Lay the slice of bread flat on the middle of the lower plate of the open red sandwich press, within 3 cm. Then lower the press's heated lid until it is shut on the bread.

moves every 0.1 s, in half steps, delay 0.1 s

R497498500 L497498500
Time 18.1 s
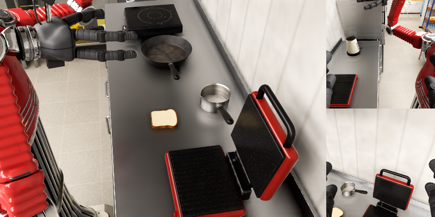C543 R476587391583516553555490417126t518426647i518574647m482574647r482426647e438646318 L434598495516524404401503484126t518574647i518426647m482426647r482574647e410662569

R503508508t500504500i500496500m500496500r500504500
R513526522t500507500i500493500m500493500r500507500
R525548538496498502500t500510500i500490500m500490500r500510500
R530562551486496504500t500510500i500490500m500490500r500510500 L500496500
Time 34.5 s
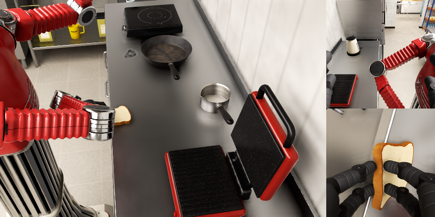C543 R436749498558572539560430540007t518488646i518511646m482511646r482488646e451677417 L434598495516524404401503484126t518574647i518426647m482426647r482574647e410662569

R500446500t500502499i500497499m500497499
R503434500r500502499
R507428501
R510428501e515466492
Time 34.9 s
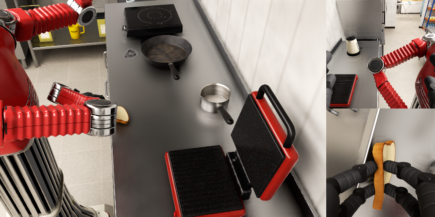C543 R437738498558572539560431540006t518489646i518511646m482510646r482488646e454670417 L434598495516524404401503484126t518574647i518426647m482426647r482574647e410662569

R514438502
R516452503
R510470504
hold
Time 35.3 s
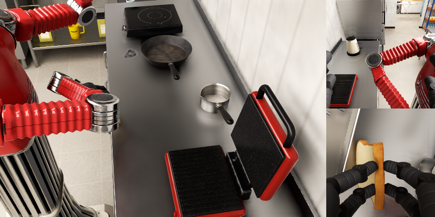C543 R440729499558572539560431540006t518489645i518511646m482510646r482489645e456665415 L434598495516524404401503484126t518574647i518426647m482426647r482574647e410662569

hold
R498496499
hold
hold
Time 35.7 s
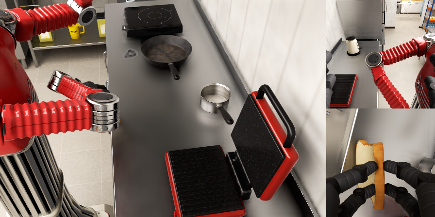C543 R440729499558572539560431540006t518489645i518511646m482510646r482489645e456665415 L434598495516524404401503484126t518574647i518426647m482426647r482574647e410662569

hold
hold
hold
hold
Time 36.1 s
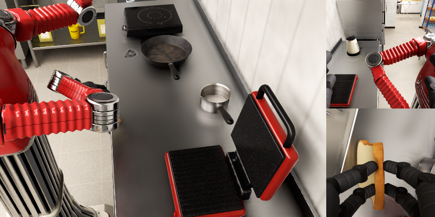C543 R440729499558572539560430540006t518489645i518510646m482510646r482489645e456665415 L434598495516524404401503484126t518574647i518426647m482426647r482574647e410662569

hold
hold
hold
hold
